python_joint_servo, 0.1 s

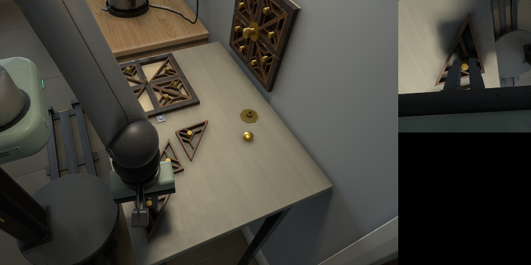R joints 36 33 -20 116 19 34 32, 322 -355 851, 0 0 -100, -98 17 0, 12. Torso joints 505. Camera 309 -608 1403, 27 56 -79, 92 -39 4
arm.servo_j([0.620, 0.576, -0.341, 2.033, 0.339, 0.588, 0.552])
arm.gripper.move(0.012)
torso.move(0.505)

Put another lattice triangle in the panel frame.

arm.servo_j([0.591, 0.523, -0.357, 2.049, 0.309, 0.621, 0.558])
arm.gripper.move(0.000)
